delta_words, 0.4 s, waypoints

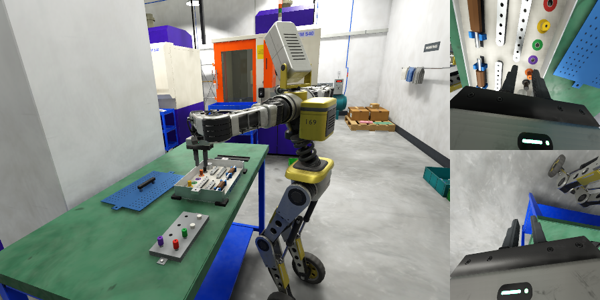R 348 331 1549, 0 100 0, 9 0 -100, 24. L -127 383 973, 0 100 -1, -95 0 33, 30. Base. Camera 478, -2 32 95, 100 5 0

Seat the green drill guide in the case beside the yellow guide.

R right 0 L left 7 up 2 near 154 tipaway 0 B500500500
